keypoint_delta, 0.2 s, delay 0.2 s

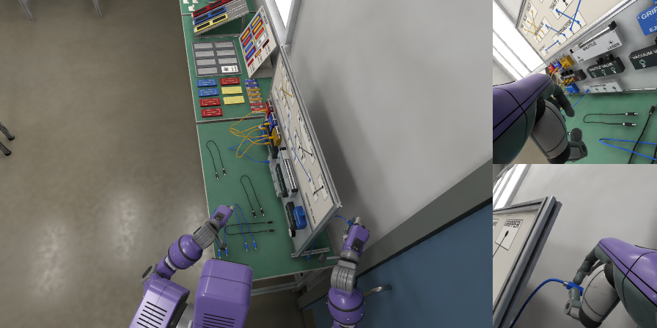R 467 1062 420, 21 62 75, 42 -76 50, 1, tips 18 35 107, 19 56 108, 6 45 63, -10 43 56. L 31 1334 535, 17 93 33, -45 37 -81, 11, tips 17 -29 107, 18 -65 108, 7 -44 74, -10 -41 66. Base. Camera 1576, 7 85 52, 100 -8 0

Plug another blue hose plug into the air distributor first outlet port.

R502502505501500500497507496t501505498i501495497m500500501r500499501 L501502500498501497498502497t500500500i499500500m500500499r500500500 B500500500
